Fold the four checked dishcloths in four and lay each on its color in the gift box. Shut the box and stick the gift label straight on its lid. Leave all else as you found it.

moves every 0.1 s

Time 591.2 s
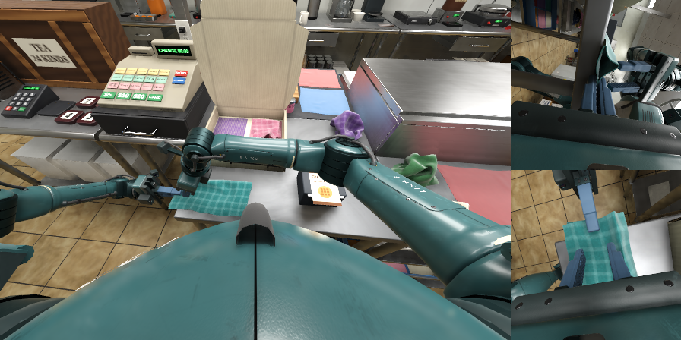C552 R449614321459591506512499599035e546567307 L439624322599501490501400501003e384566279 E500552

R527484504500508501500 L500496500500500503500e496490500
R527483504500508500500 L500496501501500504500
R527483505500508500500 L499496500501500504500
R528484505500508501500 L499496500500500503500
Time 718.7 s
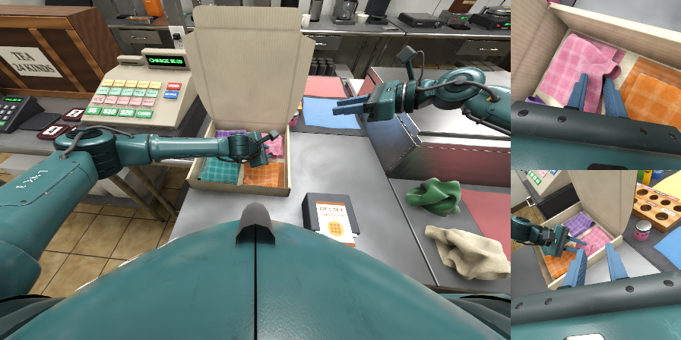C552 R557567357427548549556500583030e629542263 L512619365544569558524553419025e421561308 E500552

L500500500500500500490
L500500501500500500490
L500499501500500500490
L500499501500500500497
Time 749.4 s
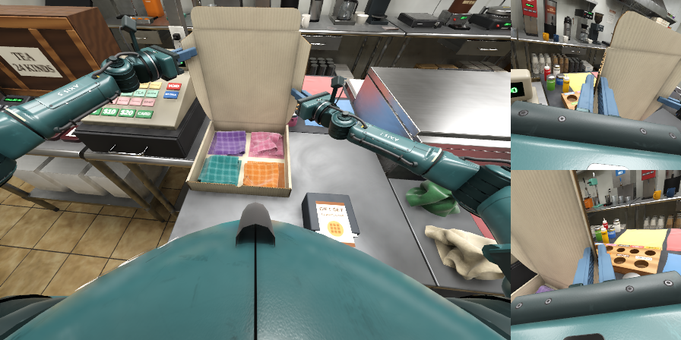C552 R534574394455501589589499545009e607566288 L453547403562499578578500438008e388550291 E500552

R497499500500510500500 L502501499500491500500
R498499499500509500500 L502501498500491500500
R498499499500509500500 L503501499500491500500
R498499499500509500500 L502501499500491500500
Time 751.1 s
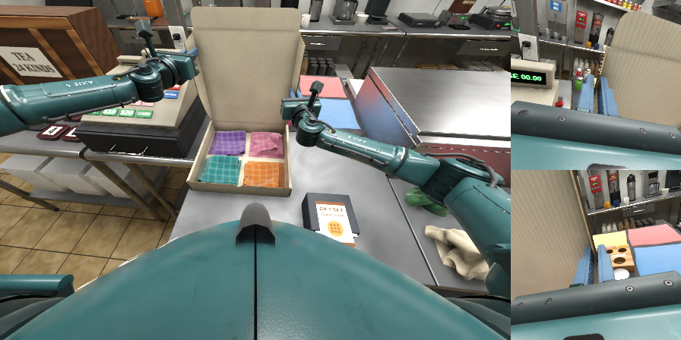C552 R533574393495501600600499505008e596569295 L454547401528499596596500472008e389536293 E500552

R497499500500509500500
R497499500500509500500
R497499500500509500500
R497499499500510500500
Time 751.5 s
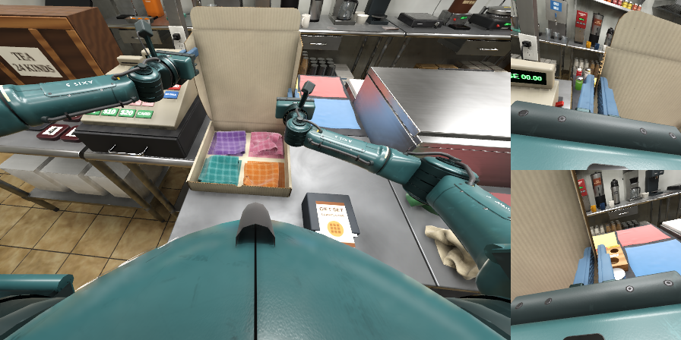C552 R532574393511501599599499489008e590571297 L454547401528499596596500472007e389536293 E500552

R497498499500510500500
R498498500500509500500
R498498500500509500500
R498498500501509500500
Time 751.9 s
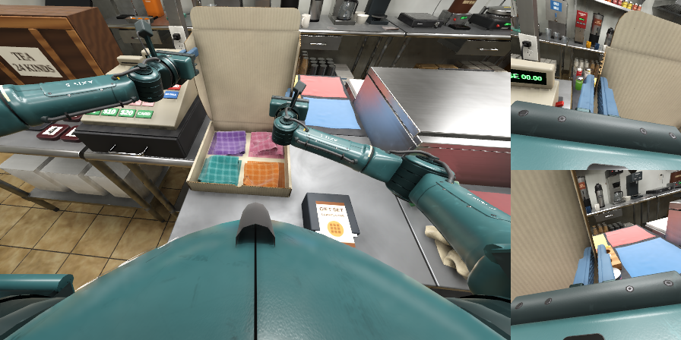C552 R532574393525501597597499475008e583573300 L454547401528500596596500472007e389536293 E500552

R498498500501509500500
R498499500500510500500
R498499500500510500500
R497499500500509500500
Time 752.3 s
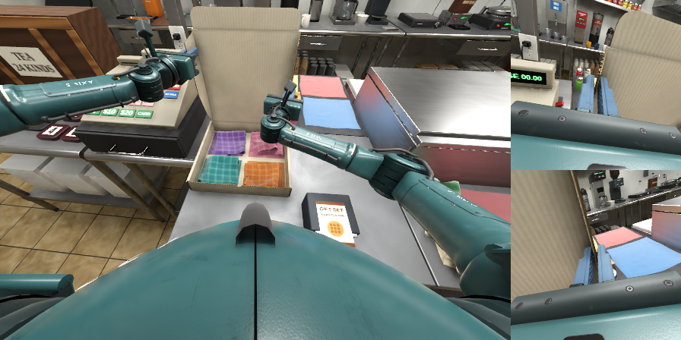C552 R531574393538501592592499462008e575574302 L454547401528500596596500472007e389536293 E500552

R497499500500509500500
R497499499500509500500
R498499499500509500500
R498499500500510500500 L501501500
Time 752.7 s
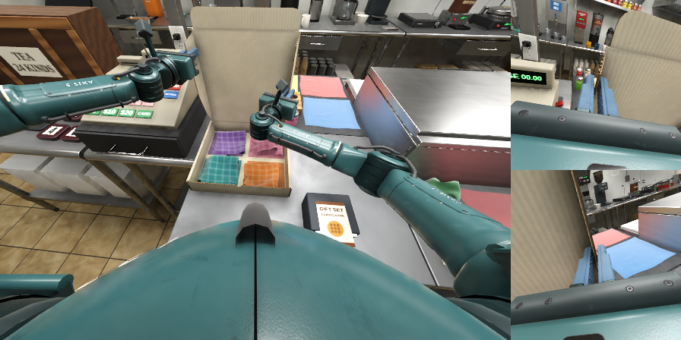C552 R530574393550501586586499450008e567574304 L454547401528499596596500472007e389536293 E500552

R498499500500510500500
R498499500500509500500
R498499500500509500500
R498499500500510500500
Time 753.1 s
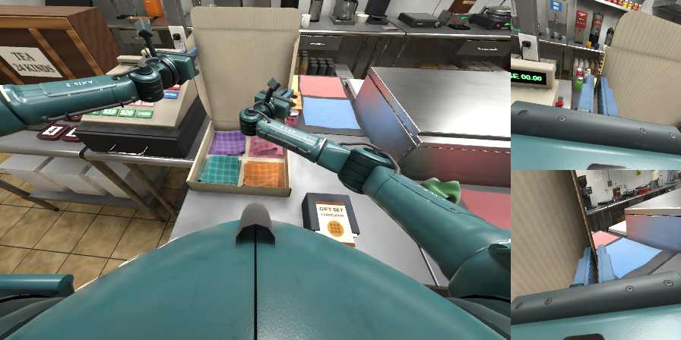C552 R530574393562501579579499438008e558572305 L454547401528500596596500472007e389536293 E500552

R498499500500510500500
R497499500500508500500
R498499499500505500500
hold
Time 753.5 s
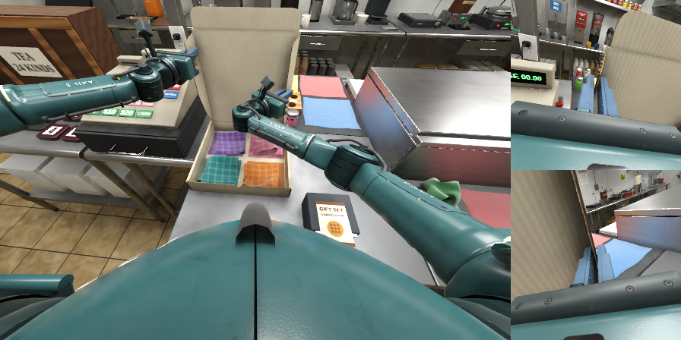C552 R530574393569501572572499431008e550570306 L454547401528500596596500472007e389536293 E500552

hold
hold
R499499501500494500508
R499499501500487500500
R501499500500484500500
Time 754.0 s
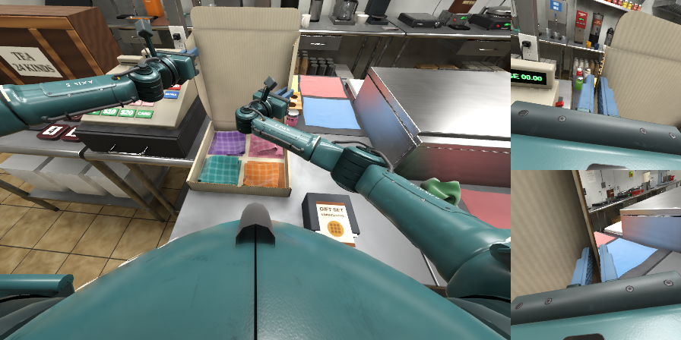C552 R529573393562501578578499438016e556572306 L454547401528499596596500472007e389536293 E500552

R501500499500483500512
R500500500500484500500
R500501500500484500500
R501500501500484500500
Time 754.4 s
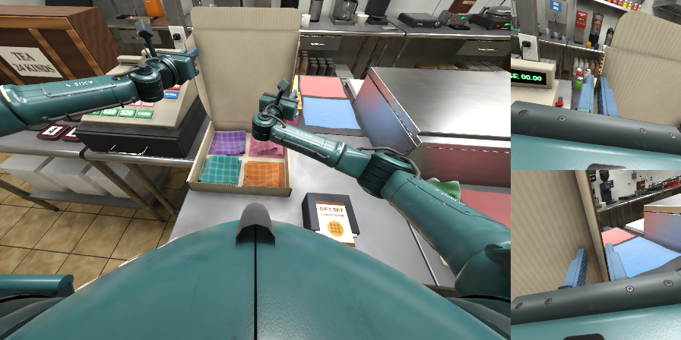C552 R530573393541501591591499459029e571574303 L454547401528499596596500472007e389536293 E500552

R502500500500485500500
R501500500500491500500
hold
hold
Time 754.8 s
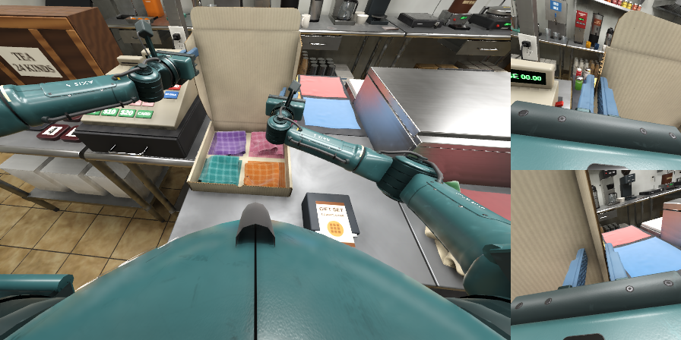C552 R530573393528501596596499472029e579574301 L454547401528499596596500472007e389536293 E500552

R500500500500496500527
R500500499500492500500
R502500499500491500500e519495496
R501500499500491500500
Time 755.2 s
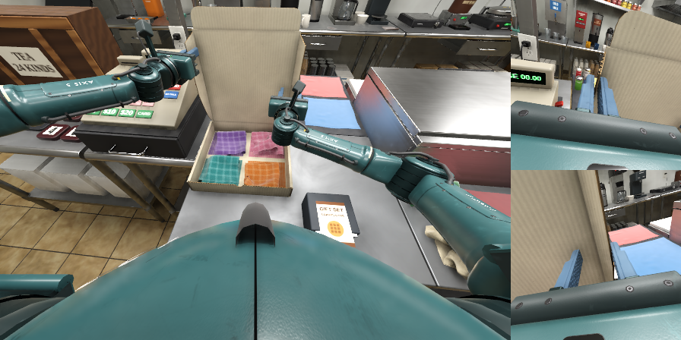C552 R530573392519501598598499481049e584573300 L454546401528499596596500472007e389536294 E500552

R501500500500491500500
R501501499500491500500
hold
R501500500500498500500
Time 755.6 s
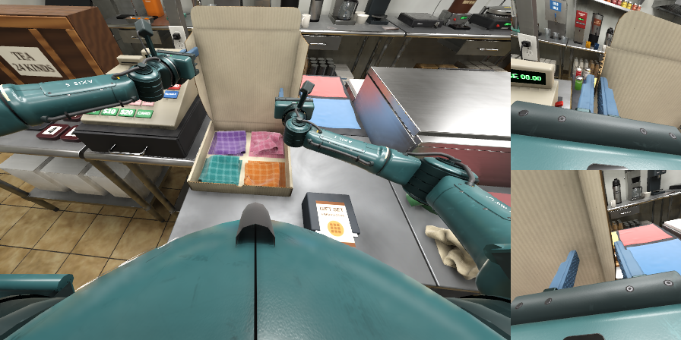C552 R531573392508501600600499492056e590571297 L454546401528499596596500472007e389536294 E500552

hold
hold
R499497488 L500501500500495500500
R497493476500499500500 L500502500500490500500
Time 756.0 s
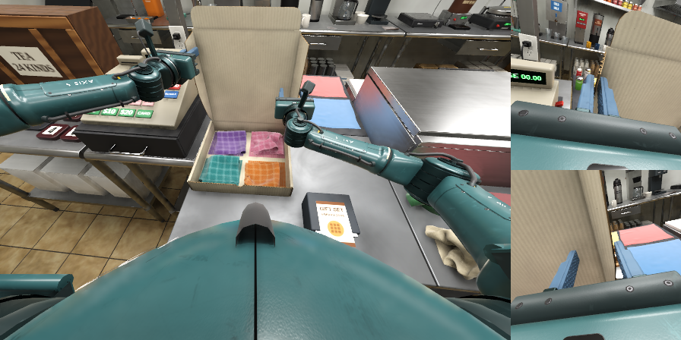C552 R530572390507501600600500493056e591571297 L454546401526499597597500474008e389536294 E500552

R497491470 L501501500500488500500
R497490473500500501503 L501501500500488500500
R497487483498502506500 L501501500500490500500
R498484493496505511497 L500501500499492500500
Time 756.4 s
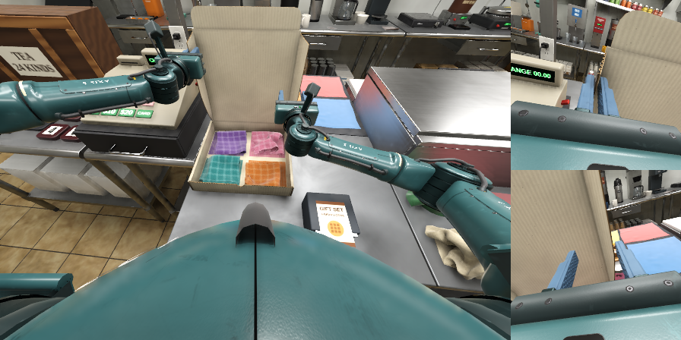C552 R529568379507503600600503493059e594572295 L454546401510499599600500490008e393535297 E500552

R497483497495506514500 L500501500499493500500
R498483498495506515500 L500501500500493500500
R498483498496506514500 L500501500500494501500
R498484498496507514500 L500501500500494500500
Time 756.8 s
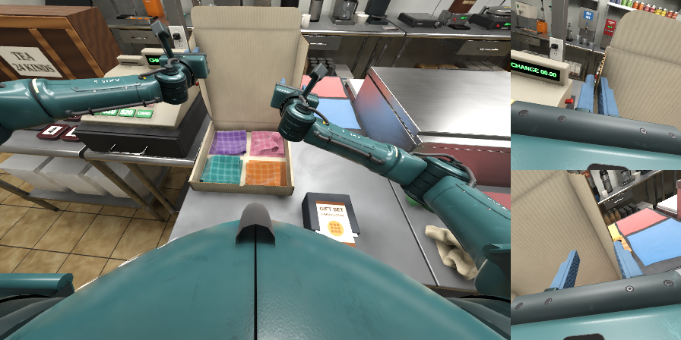C552 R528561378513511599597521485054e589572298 L455546401502499600600500498008e396535300 E500552

R497484498495507514500 L500501499500493500500
R497483498495506514500 L501501499500493500500
R497483498495506515500 L501501500500494500500
R497483499495506515500 L501501500500494500500
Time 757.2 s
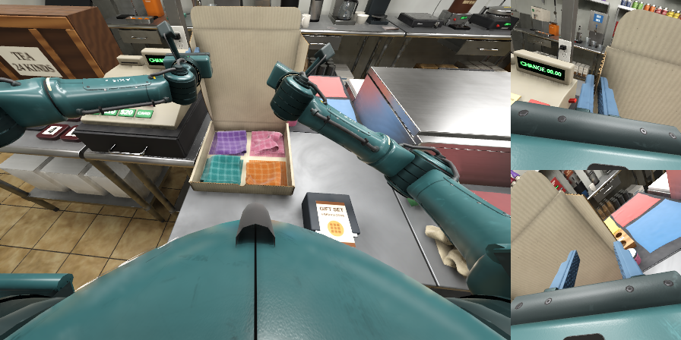C552 R527553377520523595586542472054e581571302 L455546400492499600600500508008e399535302 E500552

R496483499495506514500 L501501500499494500500
R496484498495507514500 L501500500499494500500
R496483497496507514500 L500500500500493500500
R496483498496506514500 L500500500500493500500
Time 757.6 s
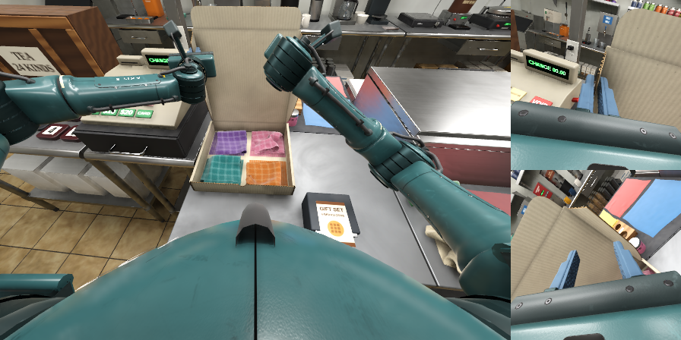C552 R525545376523534591572557461054e573568306 L455546400483500598598500517008e403535304 E500552

R496485503495506513500 L500500500500494500500
R495487507495506513500 L500500500500495500500
R493489508496505513500 L500501500500495500500
R493488508497505512500 L500501500500495500500
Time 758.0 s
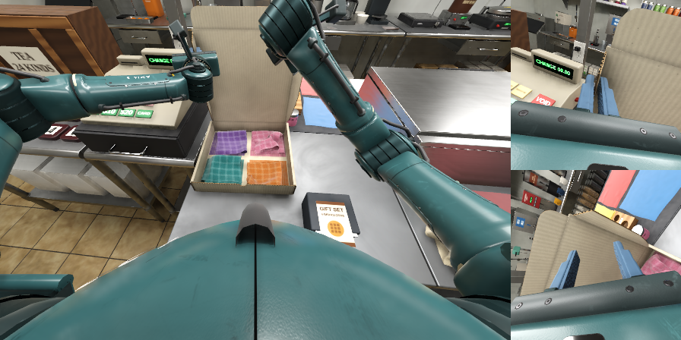C552 R523539378522545587556567451054e564564309 L455546400475500597597500525008e407536306 E500552

R493488509496505512500 L501501500500495500500
R493487509496505513500 L501501500500495501500
R494487508496506513500 L501501500500495501500
R494487508496506513500 L501501500500495500500
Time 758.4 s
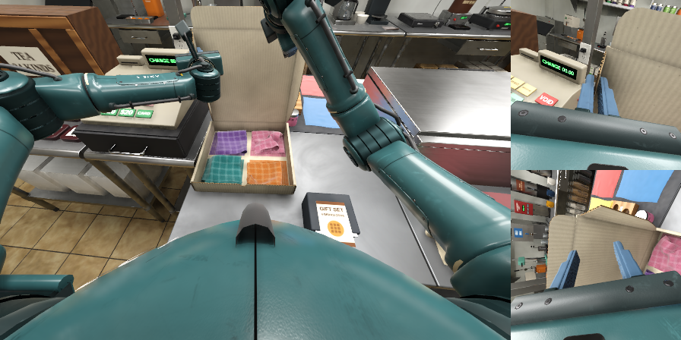C552 R520534381520554582538573443054e556558311 L455546400468500595595500532008e410536308 E500552

R493487509496505512500 L501501500500495500500
R493487508496505512500 L501501500500495500500
R493487508496505513500 L501501500500495500500
R493486508496505513500 L501501500500495500500
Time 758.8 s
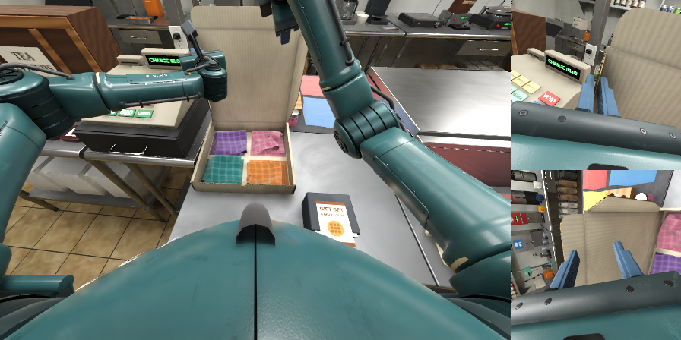C552 R517528385515562577519574436054e549550313 L456546400462500592592500538008e414536310 E500552

R496484510496505512500 L501501500500494500500
R498482511496505512500 L501500500500492500500
R501482512497506512500 L502500500500492500500
R501483511497505511500 L502500500500492500500
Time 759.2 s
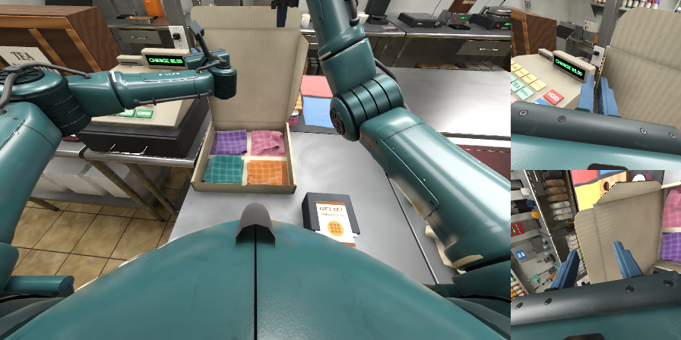C552 R516521390509569572499572431054e544539313 L456546399453500588588500547008e419537311 E500552

R501489507498503507500 L501500499
R500496502
hold
hold
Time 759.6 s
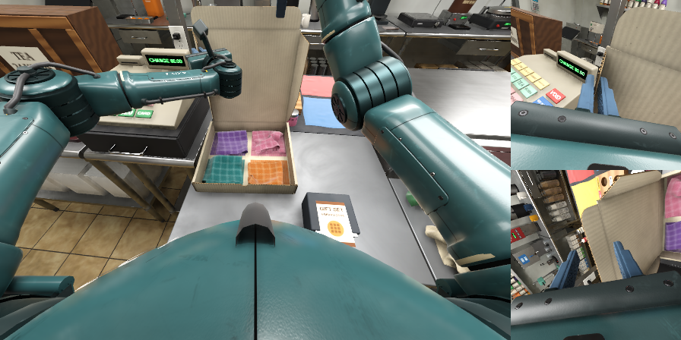C552 R516518391506571570493571429054e543535313 L456546399449500586586500551008e422537312 E500552

hold
hold
hold
R501500500
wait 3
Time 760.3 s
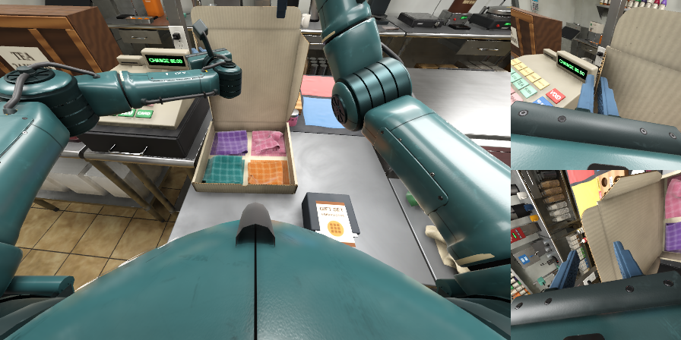C552 R516518391506571570493571430054e543535313 L456546399449500586586500551008e421537312 E500552

L499500501500506500508
L499500501500514500500
R499500500 L500501499500517500500
L500501499500517501517
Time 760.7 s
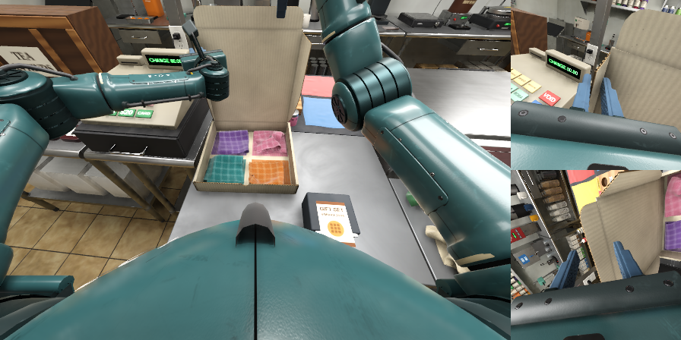C552 R516518391506571570493571430054e543535313 L456546399461500592592499539016e413537309 E500552

L501501499500516501500
L501499499500516500500e474496486
L500499499500516500500
L500499498500516500524
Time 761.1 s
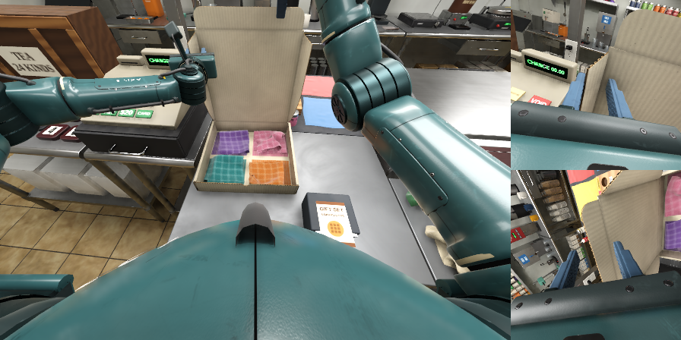C552 R516518391506571570493571430054e543535313 L456547399488500599599500512033e401536303 E500552

L499500498500515500500
L498499499500515500500
L498500499500514500500
L497500497500513500500
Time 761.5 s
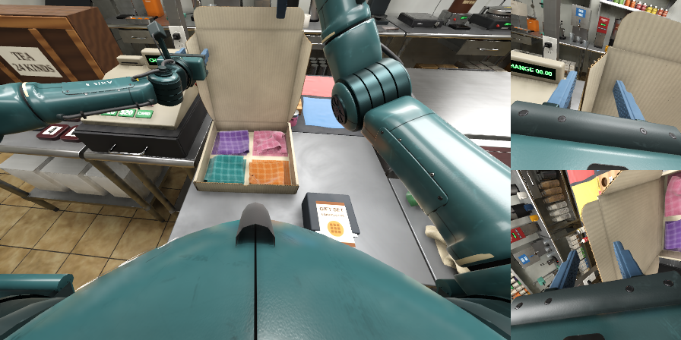C552 R516518391506571570493571430054e543535313 L455546398510500599599500490057e392536297 E500552

L496501488500510500500
L495500480500507500500
R500500500 L494500476500505500500
L494500478500504500505e484498482
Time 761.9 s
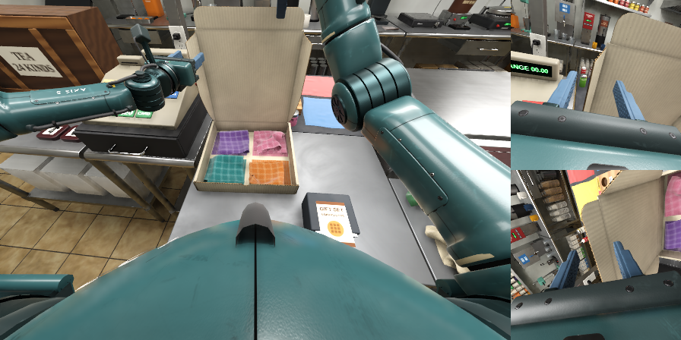C552 R516518391506571570493571430054e543535313 L453547391522500598598500478057e385536289 E500552

L496501486e492497490
hold
L500500500500500500497
hold
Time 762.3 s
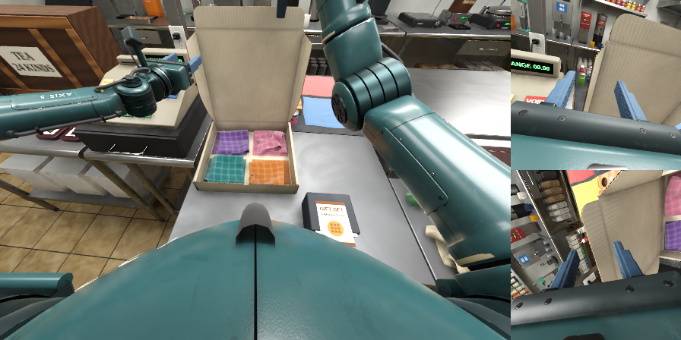C552 R516518392506571570493571430054e543535313 L452547387524500597597500476059e382535286 E500552

hold
hold
R500505504500499500492
R500510507500498500500
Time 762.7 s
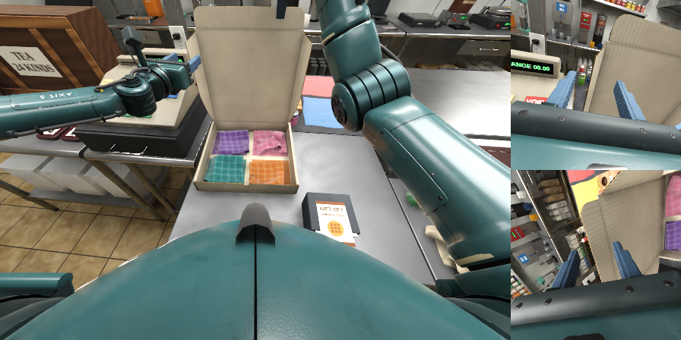C552 R516520393506571570494571429047e543535313 L452547387524500597597500476059e382535286 E500552

R501512509500498500500
R501511509500498500500
R501511510500498500500
R502511509500498500500
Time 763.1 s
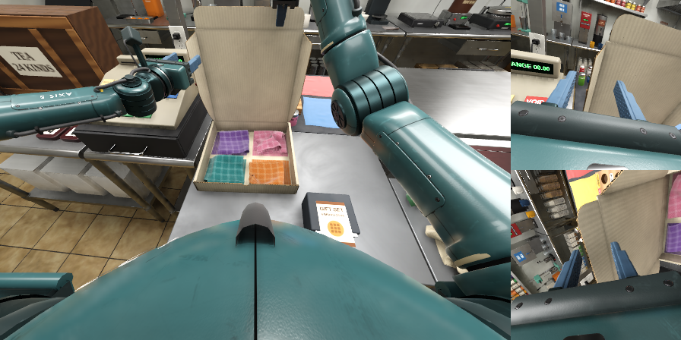C552 R517524397504571570496571429046e544538313 L452547387524500597597500476059e382535286 E500552

R502511509500498500500
R501511508500498500500
R501507505
hold
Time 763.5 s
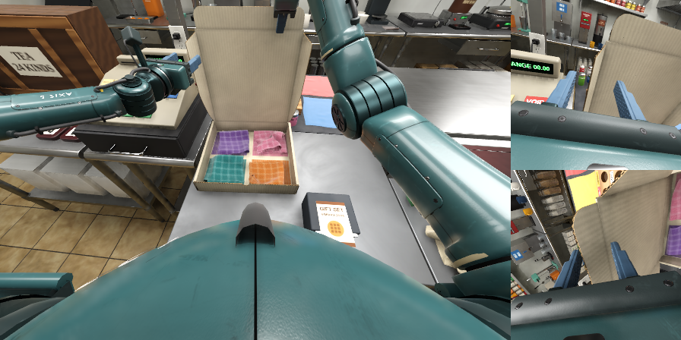C552 R517528399502571570498570429046e545540313 L452547387524500597597500476059e382535286 E500552

hold
hold
hold
R500502498500500500490
R500503495500500500480
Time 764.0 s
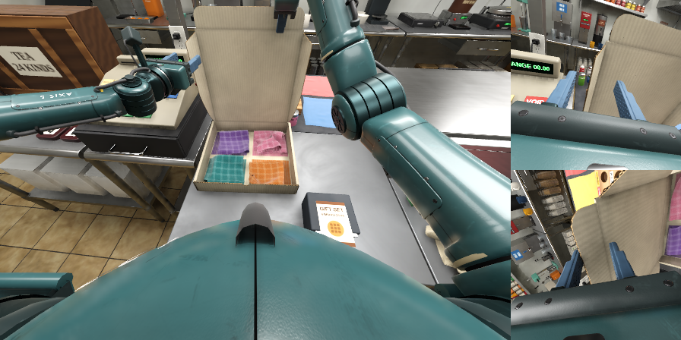C552 R517528399502571571498571429038e545540313 L452547387524500597597500476059e382535286 E500552

R500504494
R500506495500500500484
R499507497
R499510498499500500490
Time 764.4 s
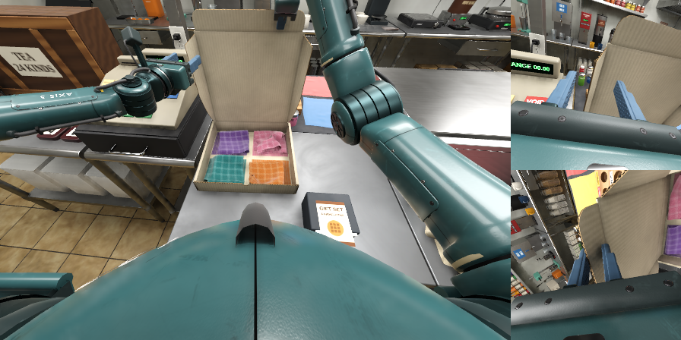C552 R517528396502570572497572431018e545543313 L452546388524500597597500476059e382535287 E500552

R499511499
R500513500
R500513501501500499500
R500513503503500499494
